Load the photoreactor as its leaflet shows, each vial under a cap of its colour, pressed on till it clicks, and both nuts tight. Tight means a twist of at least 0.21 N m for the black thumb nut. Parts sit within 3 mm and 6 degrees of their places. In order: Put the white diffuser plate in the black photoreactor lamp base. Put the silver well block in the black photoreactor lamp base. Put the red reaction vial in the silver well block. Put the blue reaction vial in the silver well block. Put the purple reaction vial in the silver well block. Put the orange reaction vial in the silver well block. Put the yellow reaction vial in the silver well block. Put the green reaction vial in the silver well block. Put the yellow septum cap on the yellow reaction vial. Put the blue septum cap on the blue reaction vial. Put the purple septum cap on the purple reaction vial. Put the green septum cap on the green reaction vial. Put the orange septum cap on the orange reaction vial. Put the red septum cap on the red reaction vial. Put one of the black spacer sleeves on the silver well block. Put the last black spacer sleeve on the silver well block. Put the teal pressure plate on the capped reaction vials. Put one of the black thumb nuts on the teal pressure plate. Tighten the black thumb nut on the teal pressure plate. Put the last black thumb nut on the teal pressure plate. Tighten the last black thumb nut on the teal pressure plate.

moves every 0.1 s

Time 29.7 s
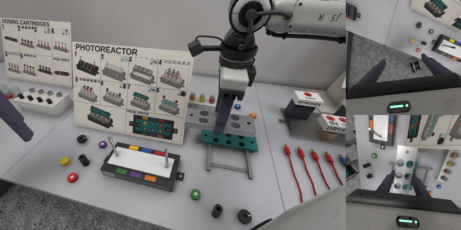C543 R531584327501600500521499598059e603518309 L406574300500600500596500529128e383522230 E475543

R449480468500501501500e459471514
R447483472e453473513
R443489479499501501500e446476512
R440496484e442482511
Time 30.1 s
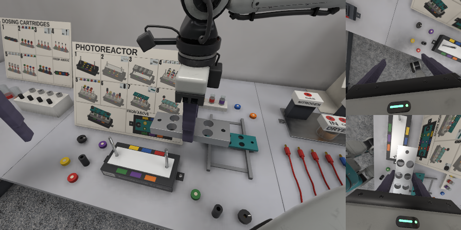C543 R509577315501600500522499598059e583506315 L406574300500600500596500529128e383522230 E475543

R442503488e443489509
R448507490500501501500e448495507
R462509494e463499504
R477510497
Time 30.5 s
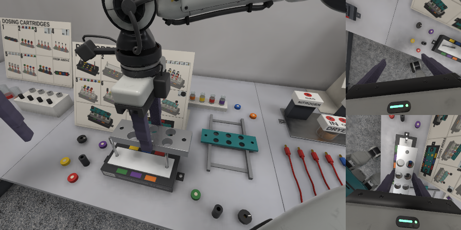C543 R488580311501600500523500597059e561503317 L406574300500600500596500529128e383522230 E475543

R489506499
hold
hold
hold
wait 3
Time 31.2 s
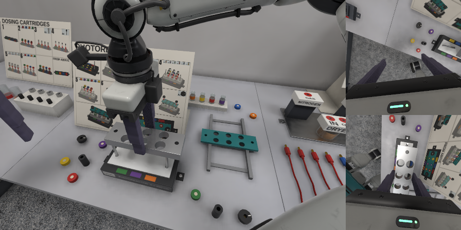C543 R485582311500600500523500597059e559504318 L406574300500600500596500529128e383522230 E475543

R492499501
R485500503
R484500503
R488500503
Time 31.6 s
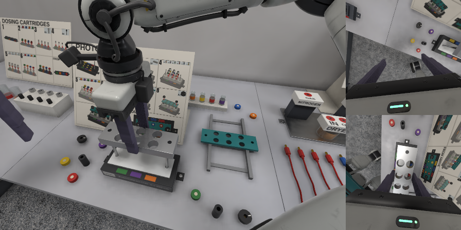C543 R480583311501600500523500597059e554505318 L406574300500600500596500529128e383522230 E475543

R494500502
R498501500
R500503500
R500505500
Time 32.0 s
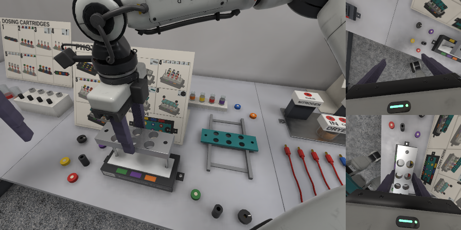C543 R479584312500600500523500597059e552505318 L406574300500600500596500529128e383522230 E475543

R500509500
R500513499
R501514499
R500512500
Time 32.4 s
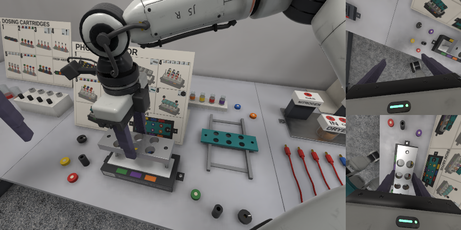C543 R479590312500600500523500597059e552508319 L406574300500600500596500529128e383522230 E475543

R500507500
hold
hold
hold
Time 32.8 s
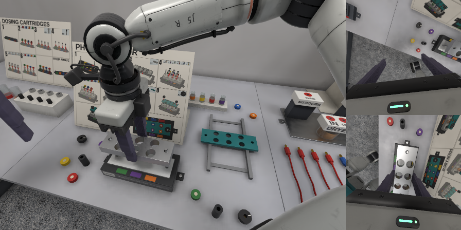C543 R479592312500600500523500597059e551509320 L406574300500600500596500529128e383522230 E475543

R500510500
R500522500
R500528500
R500525500e493509503
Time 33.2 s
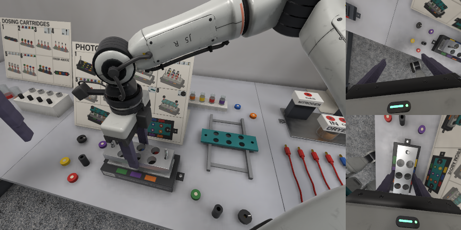C543 R479602312500600500523500597059e550512321 L406574300500600500596500529128e383522230 E475543

R500517500e495505501
R500508500
R500502500
hold
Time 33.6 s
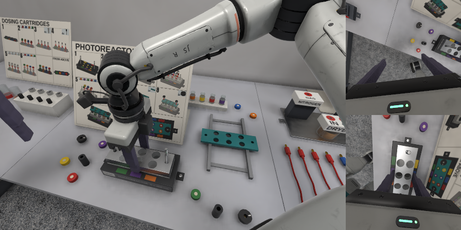C543 R479605312500600500523500597059e549514322 L406573300500600500596500529128e383522230 E475543

hold
R500500499500500500514
R500500499500500500511
hold
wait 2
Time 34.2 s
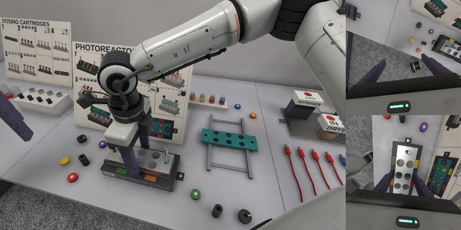C543 R479605312500600500523500597070e549514322 L406573300500600500596500529128e383522230 E475543

hold
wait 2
R500487500
R503474501
R513463503
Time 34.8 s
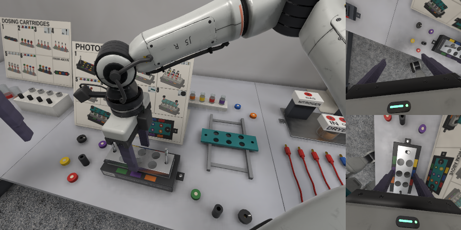C543 R479600312500600500523500597070e551511321 L406574300500600500596500529128e383522230 E475543

R524463505
R522483506
R514505504
R506510503
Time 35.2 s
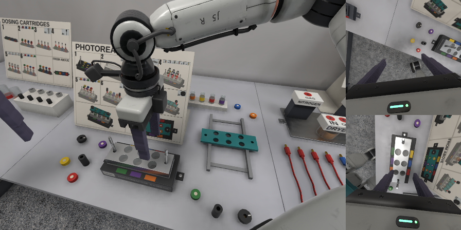C543 R487592314500600500523500597070e560509320 L406573300500600500596500529128e383522230 E475543

hold
hold
hold
B500500501
B502500511
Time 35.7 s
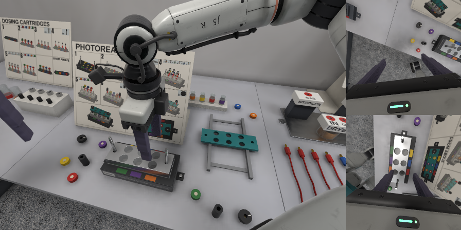C543 R488593315500600500523500597070e561509321 L406573300500600500596500529128e383522230 E475543

B506500526
B509500538
R499501500 B509500537
L500500499 B506500524
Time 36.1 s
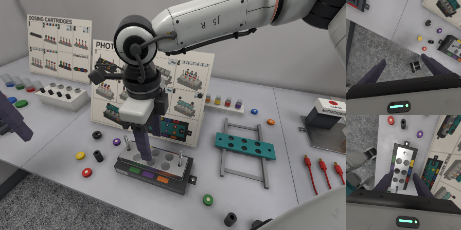C543 R488593314500600500523500597070e561509320 L406574300500600500596500529128e383522230 E475543

hold
L501499501
hold
L500500500
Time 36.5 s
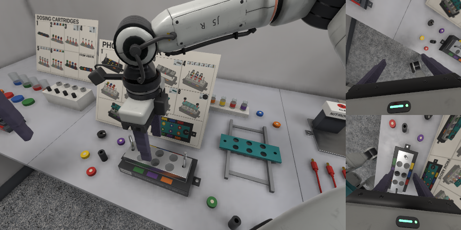C543 R488593314500600500523500597070e560509321 L406573300500600500596500529128e383522230 E475543

hold
hold
hold
R510485501500500500463
R523470504
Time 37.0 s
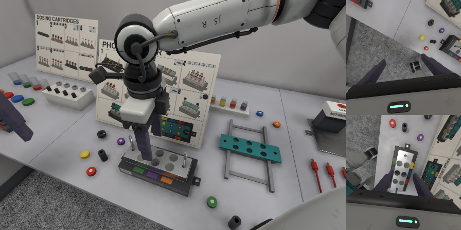C543 R489591315500600500523500597070e563508320 L406573300500600500596500529128e383522230 E475543

R540467508
R553473512
R561482517499501498500e556506485
R563490522499501497500e552511484
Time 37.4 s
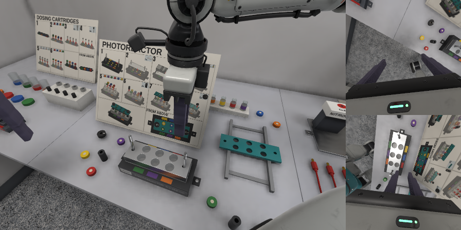C543 R510579320500600500524500597033e585508315 L406573300500600500596500529128e383522230 E475543

R561497528499502496500e545518486
R559502535499502495500e536518487
R554504542499502494500
R548506548499503493500
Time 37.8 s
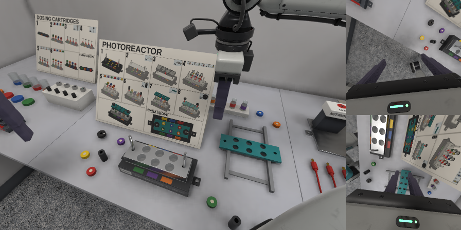C543 R535579335505600498526500597033e602516310 L406573300500600500596500529128e383522230 E475543

R543510553498503493500
R539513556499502494500
R535517557499502494500e486503511
R532522556499503494500e479504515
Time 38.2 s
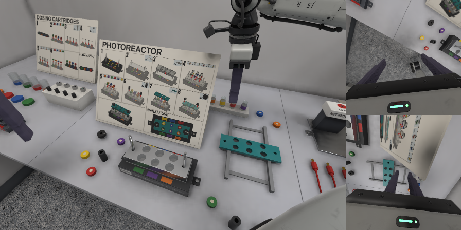C543 R552584358512599494530502595033e600520313 L406573300500600500596500529128e383522230 E475543

R529528553500502494500e477507516
R527532546500502495500
R519527532501501496500
R511521519501501497500
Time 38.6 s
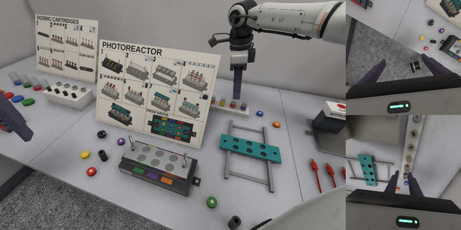C543 R562596377518598492533502594033e590524319 L406574300500600500596500529128e383522230 E475543

R504512509
hold
hold
hold
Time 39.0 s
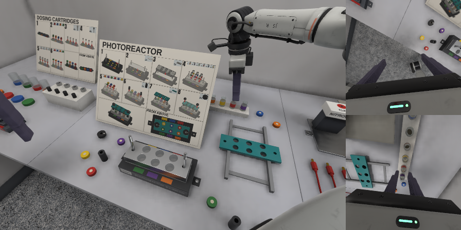C543 R563599379520598492534500594033e589525320 L406574300500600500596500529128e383522230 E475543

hold
hold
hold
R500511500
R499522500501499500500
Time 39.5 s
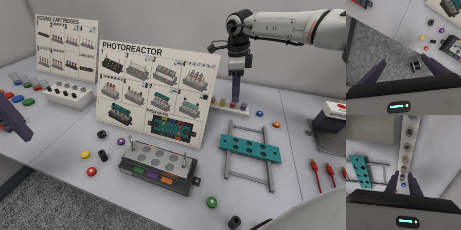C543 R563602379520598493534500594033e589526320 L406574300500600500596500529128e383522230 E475543

R500523500
R500518500
R500510500
hold
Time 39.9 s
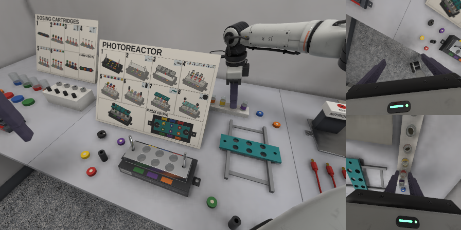C543 R563609379520598494533499594033e589529321 L406574300500600500596500529128e383522230 E475543

hold
hold
R500499500500500500467
hold
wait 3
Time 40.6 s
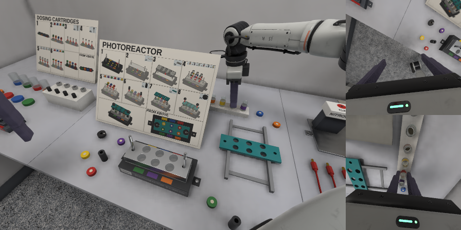C543 R563608379520598494533499594022e589529321 L406574300500600500596500529128e383522230 E475543

hold
hold
hold
R500490500
R500478498500502500500
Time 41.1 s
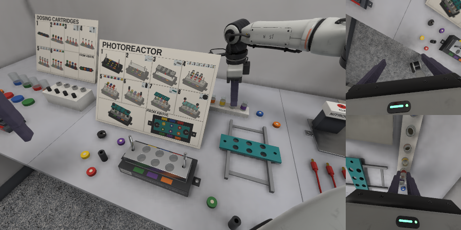C543 R563605379520598494533499594021e589528320 L406574300500600500596500529128e383522230 E475543

R500469487500508500500
R501467474500515500500
R498469459499522500500e523485483
R493472449499527500500
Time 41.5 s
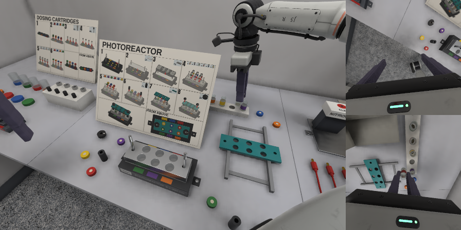C543 R563592366517598490556499583021e597523315 L406574300500600500596500529128e383522230 E475543

R481478446499531500500
R470485448499534500500
R459491454498536500500
R451492460498536501500e491491503
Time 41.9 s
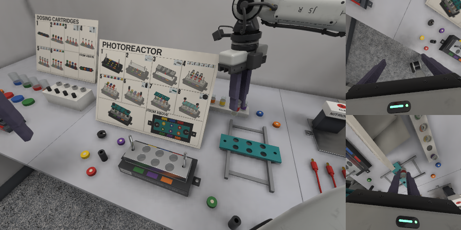C543 R549585345510598482589499545021e602520311 L406573300500600500596500529128e383522230 E475543

R446489466499535501500e484485505
R445485469499534500500e481482505
R445485470499531501500e479482505
R446488468499526501500
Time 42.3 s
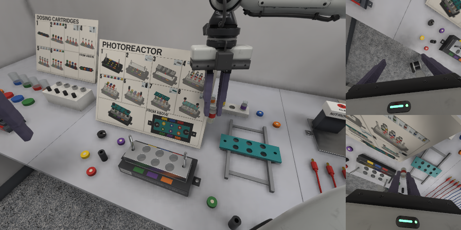C543 R526579331501598480600499498021e595513313 L406573300500600500596500529128e383522230 E475543

R448497465499520501500
R451507462500515501500
R458518463500509501500
R465525468499505501500e474496508
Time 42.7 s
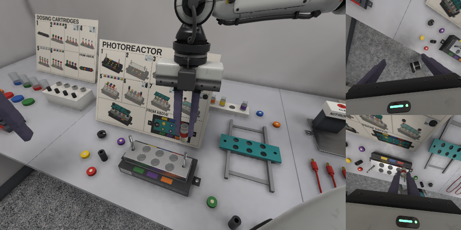C543 R507584315497598480598499480021e584508315 L406573300500600500596500529128e383522231 E475543

R477525479499502501500e479500507
R489520490e489503505
R496512497
hold
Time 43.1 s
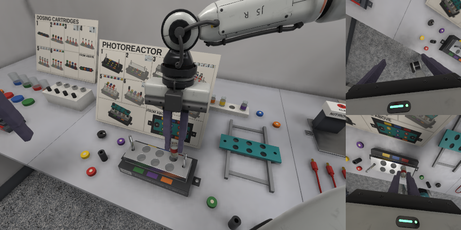C543 R502591311496598479598499479021e578508318 L406573300500600500596500529128e383522230 E475543

hold
hold
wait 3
R499505499
R499509499
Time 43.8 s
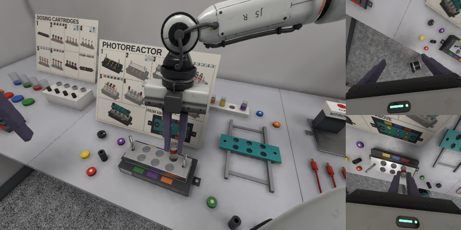C543 R502592311496598480598499479021e578509318 L406573300500600500596500529128e383522230 E475543

R500510499
R500508500
R500510500
R500513500
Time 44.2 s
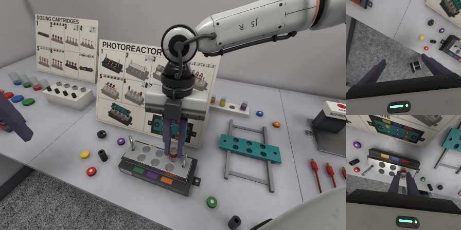C543 R502596310496598479598499479021e577510319 L406573300500600500596500529128e383522230 E475543

R500512500
R500508500
R500504500
hold
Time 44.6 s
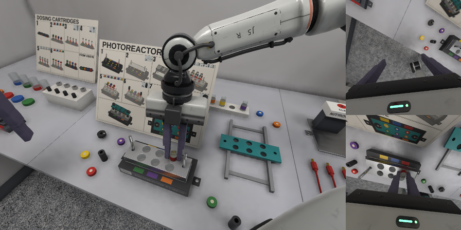C543 R502599310496598479598499479021e576512320 L406573300500600500596500529128e383522230 E475543

hold
R500500500500500500515
R500500500500500500510
hold
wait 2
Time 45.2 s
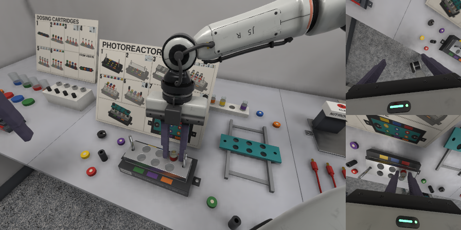C543 R502599310496598479598499479031e576512320 L406573300500600500596500529128e383522230 E475543

hold
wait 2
R500489500
R501477501
R507471505
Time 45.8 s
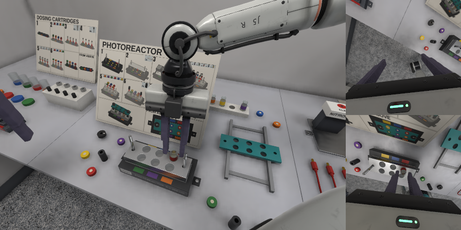C543 R503593311496598480598500479031e577510319 L406573300500600500596500529128e383522230 E475543

R516471511500501500500
R530472520499507500500
R542473527498513500500e541503483
R549477530497517501500e544508480
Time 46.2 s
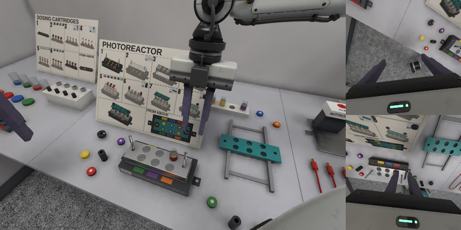C543 R517581321492597479594500466031e591510313 L406573300500600500596500529128e383522230 E475543

R550481532497519501500
R550486535496521501500
R548491539496523501500
R540497547497525501500
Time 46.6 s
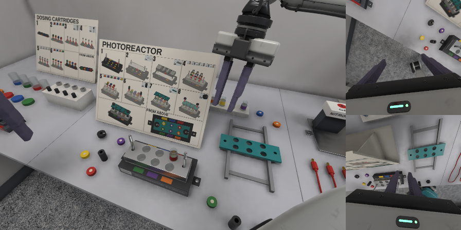C543 R537575337481596477578500437031e607517306 L406573300500600500596500529128e383522230 E475543

R529503554497526501500
R517509560498525501500
R505512564499524502500
R495515564499523502500
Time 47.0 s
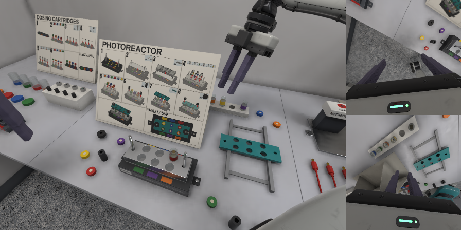C543 R543578363470594482550499413031e604519309 L406573300500600500596500529128e383522230 E475543

R487518563500522502500
R478522560500522502500
R470525555501522503500
R463529544501522503500
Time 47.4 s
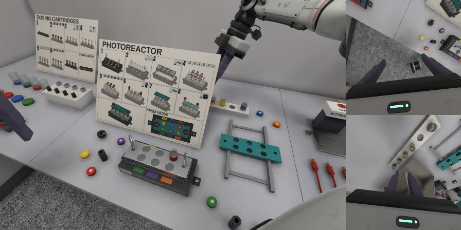C543 R533588386462592491520499402031e586523321 L406573300500600500596500529128e383522230 E475543

R461531532501521503500
R470527519501515502500
R482521509502508501500
R492512503
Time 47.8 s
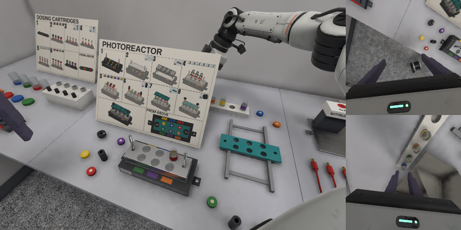C543 R522598393459591499501500400031e578529324 L406573300500600500596500529128e383522230 E475543

R498504501501501500500
hold
hold
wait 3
R499511500
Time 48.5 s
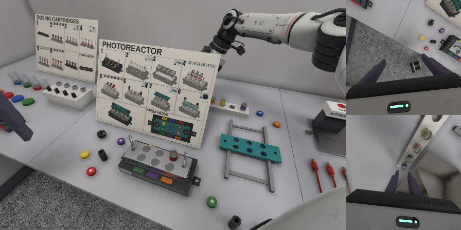C543 R522598393459591500501500400031e578529324 L406573300500600500596500529128e383522230 E475543

R499522500
R500524500
R500518500
R500510500
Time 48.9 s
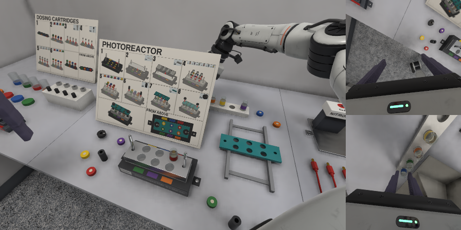C543 R522607393459591500501500400031e578533325 L406573300500600500596500529128e383522230 E475543

hold
hold
R500500500500500500469
hold
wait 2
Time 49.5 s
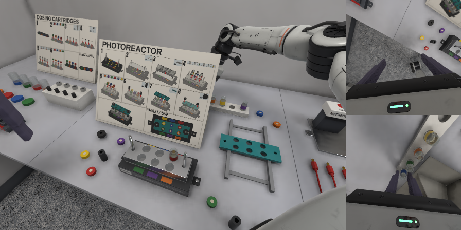C543 R522608393459591500501500400021e578533325 L406573300500600500596500529128e383522230 E475543

hold
hold
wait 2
R500491500
R500482500
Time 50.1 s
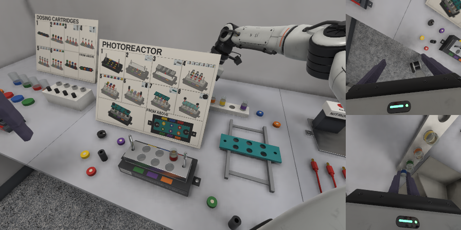C543 R522607393459591500501500400020e578533325 L406573300500600500596500529128e383522230 E475543

R501474499500499500500
R505469498499496500500
R516463494499490500500
R527461487500485500500
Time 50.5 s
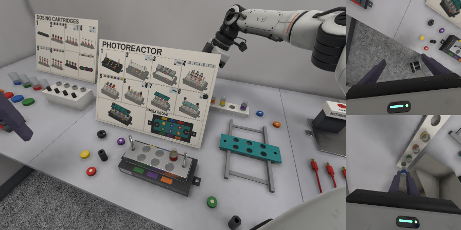C543 R525593392459591496508500400020e578528324 L406573300500600500596500529128e383522230 E475543

R537464474500481500500
R540471461499477500500e534485482
R532476449499476500500
R521478441499477500500
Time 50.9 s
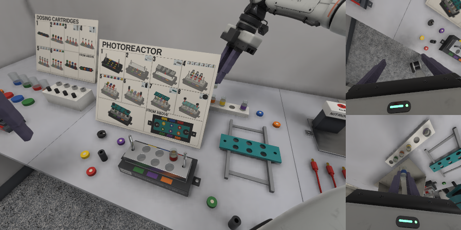C543 R540580377462591485539501408020e593522317 L406573300500600500596500529128e383522230 E475543

R511478437499477500500
R501479436499476500500
R487481439499474499500
R474485444499472499500e497489498
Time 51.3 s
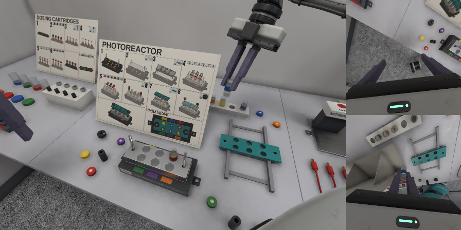C543 R541571350470592473569501427020e605521309 L406573300500600500596500529128e382522230 E475543

R459493454498472500500e481486509
R448501464498474500500e468487517
R444511469499478500500e462489519
R445518471499483501500e463493517
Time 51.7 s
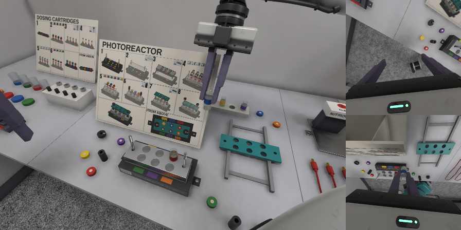C543 R521571333484591463591499459020e593515314 L406573300500600500596500529128e383522230 E475543

R447523470500486501500e463497516
R450527469500488501500e463499514
R455531470500491501500
R461531473500494501500
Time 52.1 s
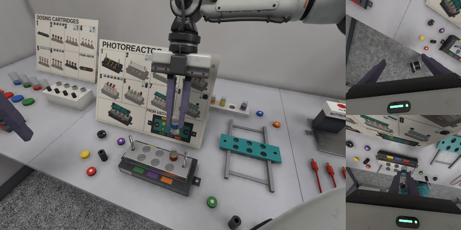C543 R501582320491591460597499477020e577514320 L406573300500600500596500529128e383522230 E475543

R472526481
R484519488
R493510495
R498504499
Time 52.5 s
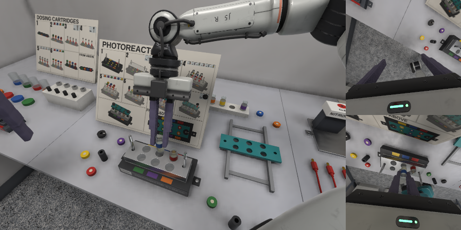C543 R492590314492591460598500479020e570516323 L406573300500600500596500529128e383522230 E475543

hold
hold
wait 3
R499504499
R498509499
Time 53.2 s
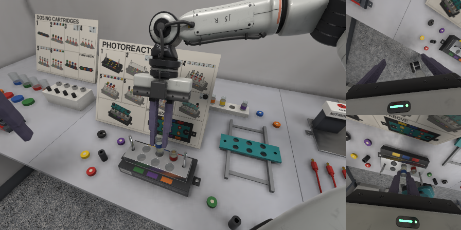C543 R492591314491591460598500479020e570517323 L406573300500600500596500529128e383522230 E475543

R499510499
R500508500
R500510500
R500513500
